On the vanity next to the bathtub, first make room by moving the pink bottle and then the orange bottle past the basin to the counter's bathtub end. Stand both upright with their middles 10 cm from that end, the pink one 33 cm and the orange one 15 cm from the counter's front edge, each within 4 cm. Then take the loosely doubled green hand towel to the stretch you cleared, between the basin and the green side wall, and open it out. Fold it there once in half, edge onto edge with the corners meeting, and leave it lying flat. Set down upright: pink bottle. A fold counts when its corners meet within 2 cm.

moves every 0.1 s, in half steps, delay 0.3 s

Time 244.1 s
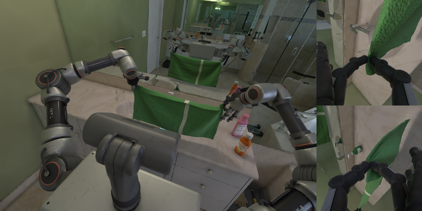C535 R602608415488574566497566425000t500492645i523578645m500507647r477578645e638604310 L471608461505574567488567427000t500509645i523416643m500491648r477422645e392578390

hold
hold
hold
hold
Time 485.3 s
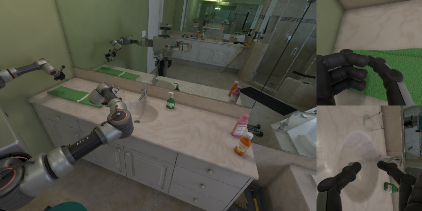C535 R422652478510558581530420553029t500476645i523602630m500522647r477603629e469608366 L287659563492569572591534477000t500500645i523489608m500489608r477489608e240618455

hold
hold
hold
hold
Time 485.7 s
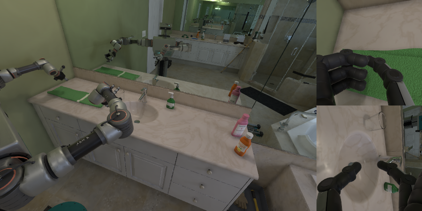C535 R422652478510558581530420553029t500476645i523602630m500522647r477603629e469608366 L286660563492569572591534477000t500500645i523489608m500489608r477489608e240618455

hold
hold
hold
hold
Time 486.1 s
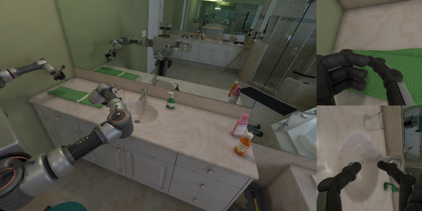C535 R422652478510558581530420553029t500476645i523602630m500522647r477603629e469608366 L287660563492569572591534477000t500500645i523489608m500489608r477489608e240618455

hold
hold
hold
hold
